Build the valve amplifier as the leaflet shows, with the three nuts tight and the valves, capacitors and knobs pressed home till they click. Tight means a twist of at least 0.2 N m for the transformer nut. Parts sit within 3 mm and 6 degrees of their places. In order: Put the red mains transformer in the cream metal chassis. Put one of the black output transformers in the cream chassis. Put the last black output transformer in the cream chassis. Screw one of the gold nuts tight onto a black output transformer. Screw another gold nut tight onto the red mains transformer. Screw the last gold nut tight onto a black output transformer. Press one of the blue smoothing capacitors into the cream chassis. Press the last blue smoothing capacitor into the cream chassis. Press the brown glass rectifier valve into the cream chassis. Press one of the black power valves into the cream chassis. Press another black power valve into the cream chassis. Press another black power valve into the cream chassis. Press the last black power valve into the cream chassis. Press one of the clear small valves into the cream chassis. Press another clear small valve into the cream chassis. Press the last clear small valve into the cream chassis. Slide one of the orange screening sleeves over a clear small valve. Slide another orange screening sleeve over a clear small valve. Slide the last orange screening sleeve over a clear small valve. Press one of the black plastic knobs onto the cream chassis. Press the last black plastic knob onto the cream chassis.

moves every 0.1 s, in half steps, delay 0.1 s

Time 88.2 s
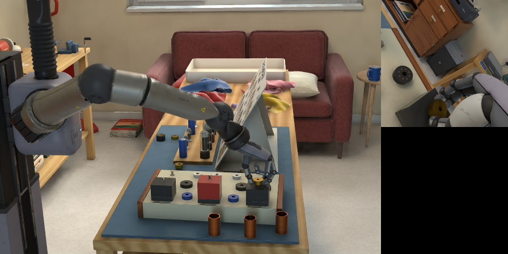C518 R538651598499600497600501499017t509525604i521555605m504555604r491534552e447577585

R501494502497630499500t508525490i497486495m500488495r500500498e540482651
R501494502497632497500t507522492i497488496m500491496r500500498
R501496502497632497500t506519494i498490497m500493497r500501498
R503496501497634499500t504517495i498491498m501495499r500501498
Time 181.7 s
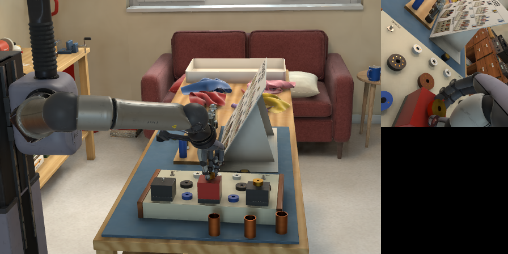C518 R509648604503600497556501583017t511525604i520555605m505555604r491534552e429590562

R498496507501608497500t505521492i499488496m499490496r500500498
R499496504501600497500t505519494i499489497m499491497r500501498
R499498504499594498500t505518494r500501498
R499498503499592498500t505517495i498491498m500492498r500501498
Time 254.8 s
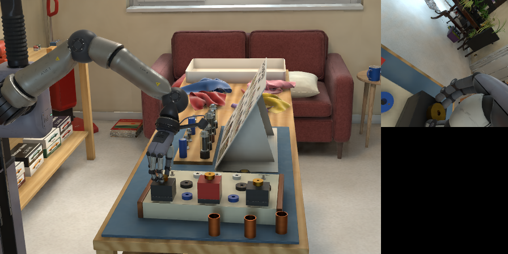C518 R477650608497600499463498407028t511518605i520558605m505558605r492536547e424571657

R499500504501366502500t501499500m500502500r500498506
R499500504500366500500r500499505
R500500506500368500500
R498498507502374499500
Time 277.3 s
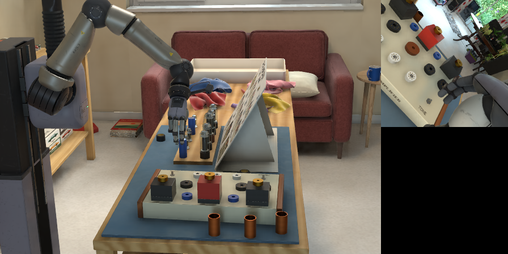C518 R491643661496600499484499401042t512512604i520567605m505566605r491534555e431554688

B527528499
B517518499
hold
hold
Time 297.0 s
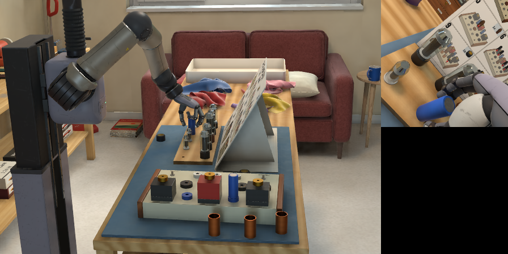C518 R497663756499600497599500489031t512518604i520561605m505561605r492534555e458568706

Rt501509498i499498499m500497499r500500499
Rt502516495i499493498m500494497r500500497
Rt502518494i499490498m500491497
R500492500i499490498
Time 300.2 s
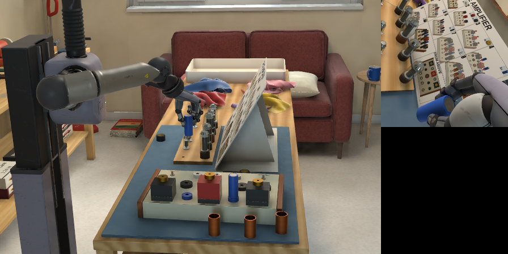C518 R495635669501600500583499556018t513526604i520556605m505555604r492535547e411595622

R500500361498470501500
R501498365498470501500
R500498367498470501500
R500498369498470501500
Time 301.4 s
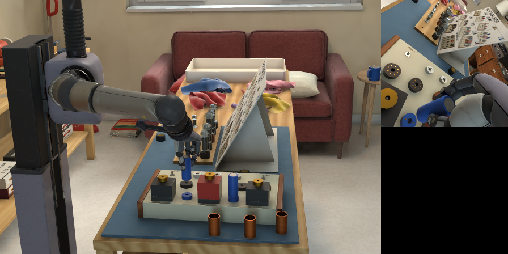C518 R494644607500600501546499589018t513526604i520556605m505555604r492535547e423597623

R498520501
hold
hold
hold
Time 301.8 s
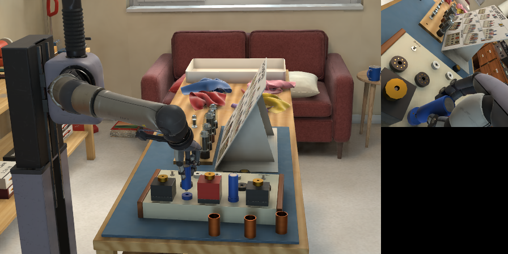C518 R494648606500600501545499589018t513526604i520556605m505555604r492535547e424599623

hold
hold
R499498504m500493498r500501500
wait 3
R499502503499500498500
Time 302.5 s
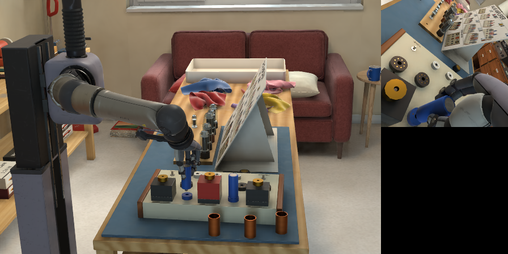C518 R494648606500600501545500589018t513526604i520556605m505555605r492536547e424598623

R499508503
R499510503501500497500
R499510503
R501506502
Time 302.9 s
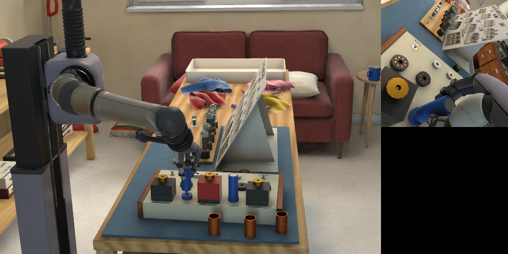C518 R494649607501600501545499589018t513526604i520556605m505555605r492536547e424599623

hold
hold
R499498503
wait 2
R499500503
R501502502
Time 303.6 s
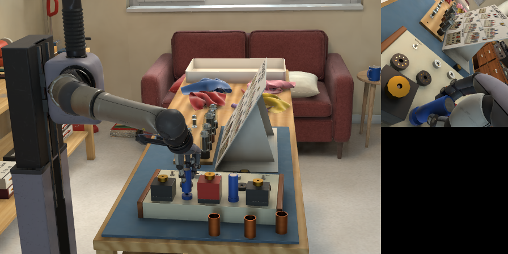C518 R494650606501600501545498589018t513526604i520556605m505555605r492536547e424599623

R501504504
R501506504
R499508504
R499510503
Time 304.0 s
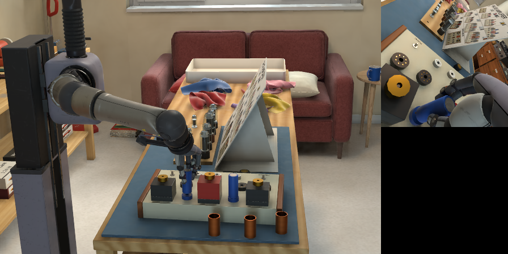C518 R494651607501600501545498589018t513526604i520556605m505555605r492536547e424600623

hold
hold
hold
R499512503t501519493i499488497m500491497
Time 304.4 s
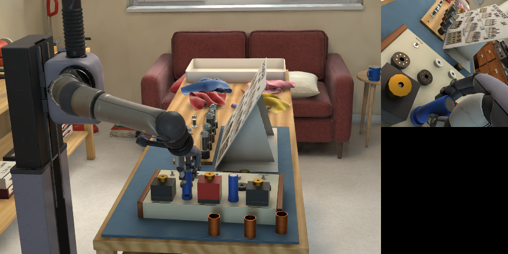C518 R494652607502600501545498589018t513526604i520556605m505555605r492536547e424600623

R499518503t502525489i498485495m500488495
R496524501t502526489
R496526499t503527489i497484495m500487495
R497522499
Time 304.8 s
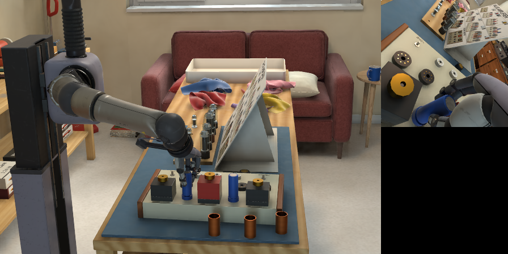C518 R494653607502600501545498589017t512526604i520556605m505555605r492536547e424600623

hold
R498520501t504525489i498487496m500488495
Rt504523491i499488497m500489496
Rt504522492i499489497
R498518501m500490497
R497514499t503521492i498490497
R497508499
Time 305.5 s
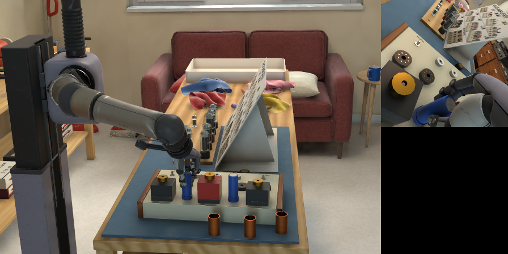C518 R494653607503600501546498589017t512525604i521555605m505555604r492536547e424601623

Rt503520493m499491497
R498508501
Rm500490496
R498508501498500501500
hold
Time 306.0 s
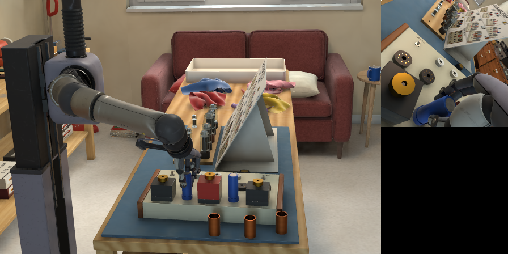C518 R494653607502600501545498589017t512526604i520555605m504555604r492536547e424600623

hold
Rt502516495i498492498m500493498
Rt501506498i499497499m500497499
Rt500499500i500501500m500501500
Rt500498500i500502500m500502500
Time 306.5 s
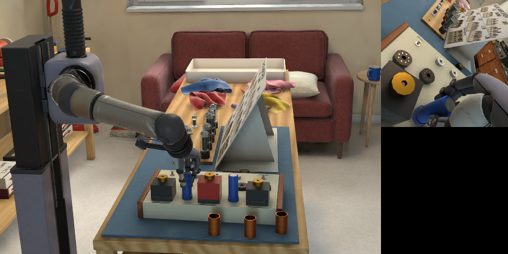C518 R494653607502600501545498589018t512525604i520556605m505555605r492536547e424600623

Rt500497500i500503500m500503500
Rt500496500i500504500m500504500
Rt501493500i500506500m500507500r500499504
Rt501494501i500504500r500498505
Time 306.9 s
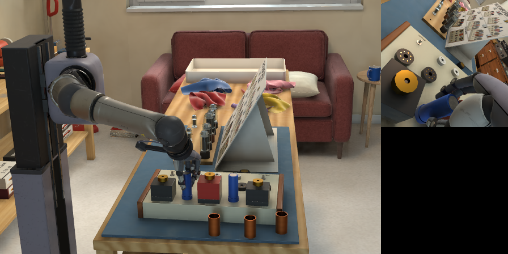C518 R494654606502600501545499589027t512521604i520560605m505560605r492536547e423601623

Rm500502501r500498506
Rr500499504
Rm500499500r500499503
R501498502
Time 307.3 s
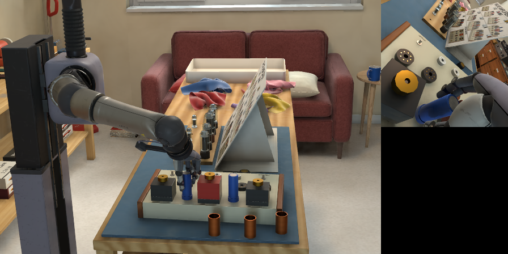C518 R494654606502600501545499589035t512516605i520563605m505563605r492534554e423601623

R501492502r500500501
R501470504r500500501
R503444508
R505420526500508500500
R507410551500518500500
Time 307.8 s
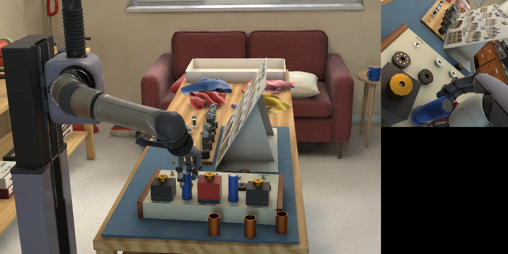C518 R494650607502600501545499589035t512516605i520563605m505563605r492534555e423599623

R507420584500526500500
R509436609500532500500
R512456625500534500500
R516468630500534500500
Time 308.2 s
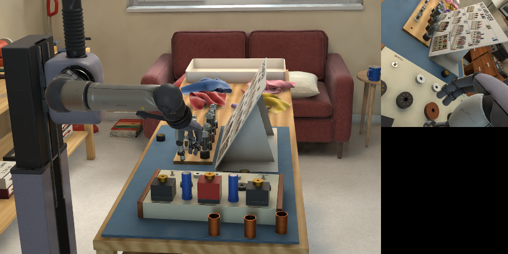C518 R495637618501600500557499582035t512516605i520563605m505563605r492534555e415597622

R516476634500534500500
R516482636499534498500
R516490636501534497500e498496501
R518496635502534499500
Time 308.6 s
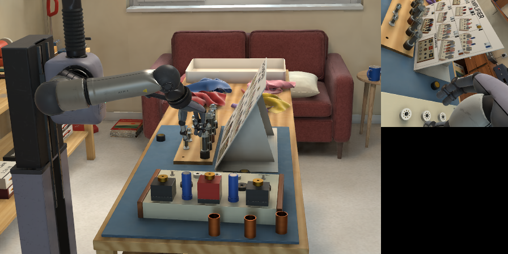C518 R498632640501600499572500569035t512516605i520563605m505563605r492534555e409598621

R519500633502534499500
R521500632500534500500
R519500633500534500500
R520500635500536500500e555410545
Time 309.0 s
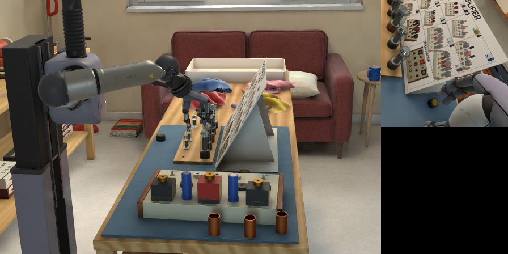C518 R502632663501600498585500553035t512516605i520563605m505563605r492534555e413591623

R519498637502536499500
R519498637502534499500
R518496635502534499500
R518498633500534500500e572408613
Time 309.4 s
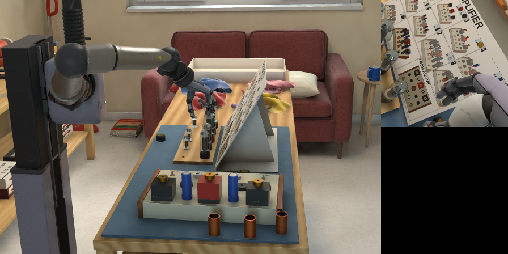C518 R505631686501600498594500534035t512516605i520563605m505563605r492534555e424574633

R518500633499536498500e571422624
R518502635499536498500
R518504635502536499500
R518506633502534499500
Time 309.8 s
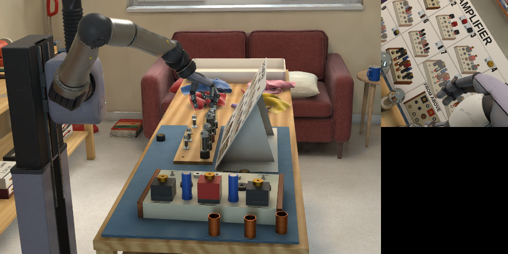C518 R508631708501600496599500514035t512516605i520563605m505563605r492534555e436560654

R515514626502532499500e552484635
R512524610500530500500e545498622
R505538578500522500500e537508591
R500548544
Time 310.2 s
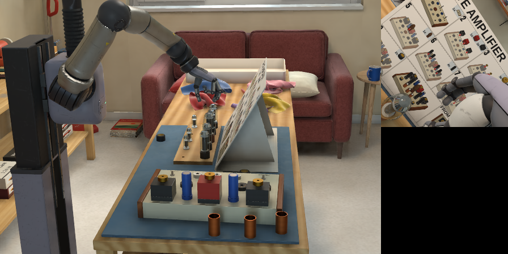C518 R511634730500600497600500494035t512516605i520563605m505563605r492534555e446555678

R498536518
R499520504
hold
hold
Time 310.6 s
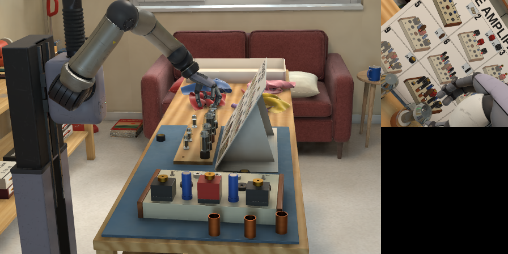C518 R511640736499600497599500489035t512516605i520563605m505563605r492534555e449557686

hold
R498498501
hold
R501500502500502500500t500492500i499508500m500508500
R507504502t500487500i499512500m500513500
R509508501m500511500
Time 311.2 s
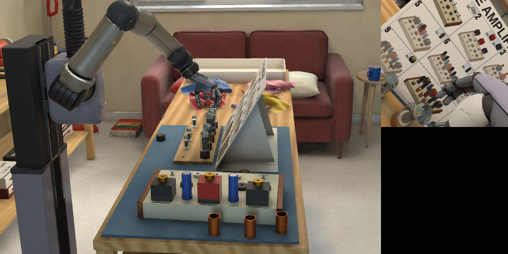C518 R511640736500600497599500489038t512514605i520565605m505565605r492534555e449557686

R507512502i500505500
R501524502
R498540501
R498554501499500498500
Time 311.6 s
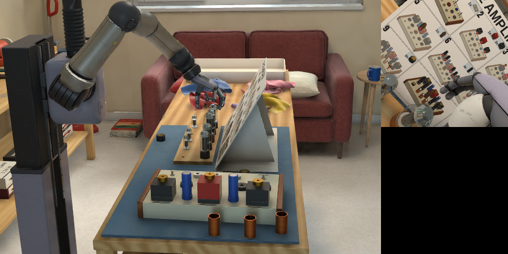C518 R512642736500600497599500488060t512503605i520575605m505576605r492534555e451558687

R500560500e522520522
R499554503
R499540503
R499522503
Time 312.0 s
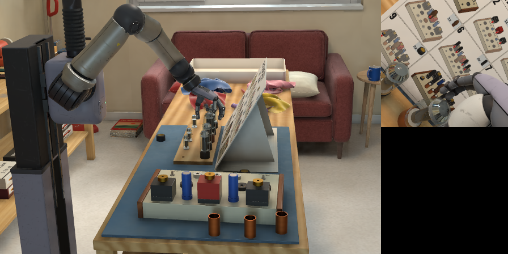C518 R512652736500600497599499488060t512503605i520575605m505576605r492534555e454561691

hold
hold
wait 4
R499498498
hold
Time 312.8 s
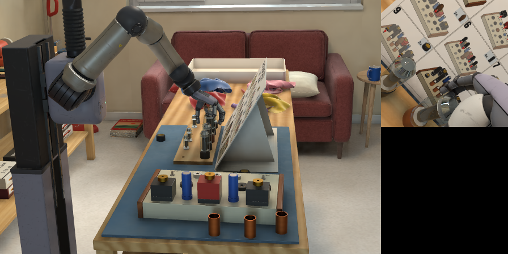C518 R512655736500600497599499488060t512503605i520575605m505576605r492534555e455562692

hold
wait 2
Rt500507500i500492500m500492500
Rt500511500i500489500m500488500
Rt500511500i500489500m500488500
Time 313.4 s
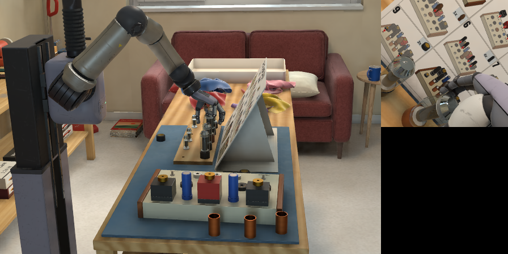C518 R512655736500600497599499488057t512504605i520573606m505574605r492534555e455562692

Rt500510500i500495500m500495500
Rt500503500i500495500m500495500
Ri500497499m500498499
Rt501512497i499493498m500494498r500500498
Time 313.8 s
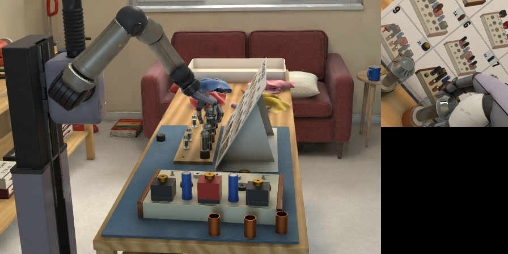C518 R512655736500600497599499488038t512513605i520564606m505564605r492534555e455562692

Rt502522495i499490498m500491497
R499496503t502524494i499489498m500490497r500500497
R498486501t502524494i499486498m500488497
R499470503t501520496i499488498m500489498r500500498
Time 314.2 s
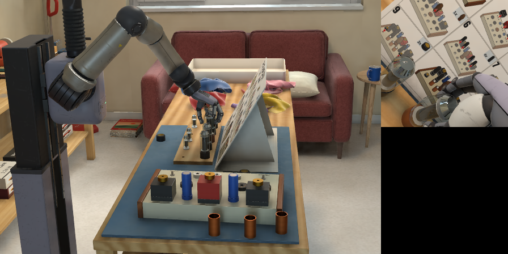C518 R512655736500600497599499488035t513515604i520563605m505562605r492534553e455562692

R499450503t501516497i499490498m500491498r500500498
R499450503r500500498
R499466503i499491498r500500498
Rt502518496r500500498
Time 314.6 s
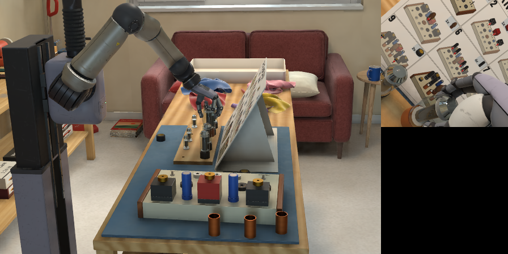C518 R512648736500600497599499488035t512514605i520562605m505561605r492534551e452559690

R501496502t502520495i499490498m499491497r500501498
Rt502523495i498488498m499490497
Rt502524493i498487497m500489496r500501499
R498478501r500501499
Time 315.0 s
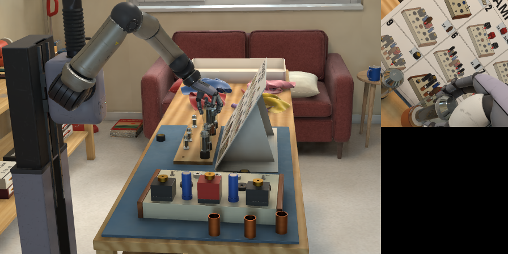C518 R512647736500600497599499488035t513514604i520562605m505561605r492534548e452559689

R498444501t502524494
R498406494r500501499e472478461
R497384486e465476446
R497384461t502522495i499489497m499490497e461480433
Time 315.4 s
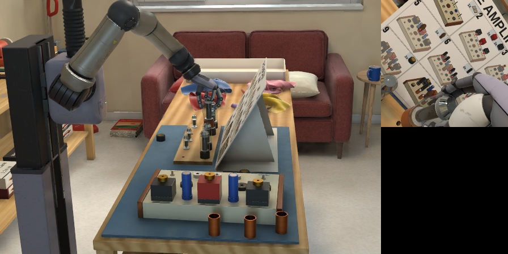C518 R512639736500600497599499488034t513514604i520562605m505561605r492536547e449557686

R497402429t501521495e456486420
R498434399t501520496i499490498m500491498
R497466379t501521495m500491497
R498490368i499489498
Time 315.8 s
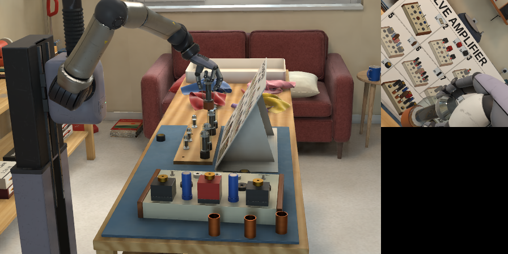C518 R512622726501600497599499488034t513514604i520562605m505561605r492536547e442554673

R498500363e457526396
R500502363e455534397
R500502363e454542401
R498500363
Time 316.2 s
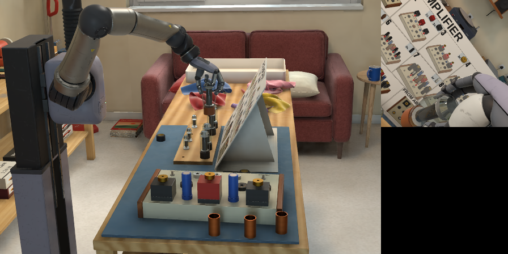C518 R512621702500600497599499488034t512514604i520562605m505561605r492536547e434557655

R497500366
R495500367
R495500367e453568423
R499500365e460580425
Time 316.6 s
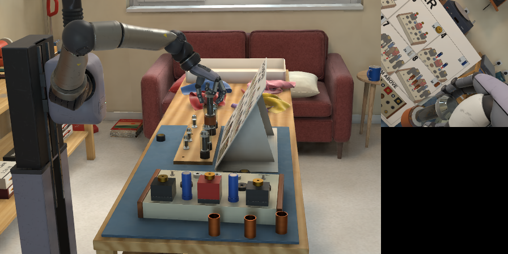C518 R512621678500600497599499488034t512514604i520562605m505561605r492536547e425565641

R501502365e466590431
R501506365e471586444
R498510368e470576455
R494518371
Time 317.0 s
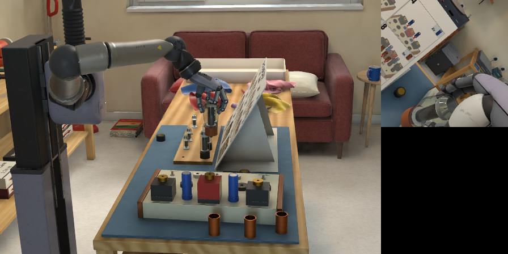C518 R512621654500600497599499488034t512514604i520562605m505561605r492536547e418580628

R493528374
R494542382
R496556396
R500566424
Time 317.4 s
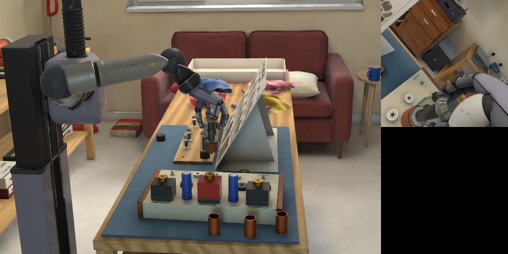C518 R511626632500600497599499488034t512514604i520562605m505561605r492536547e413590623

R500568458
R501554483
R499532498t502518497i498490498
R499512503500500500500t502515497i498491498m500493498
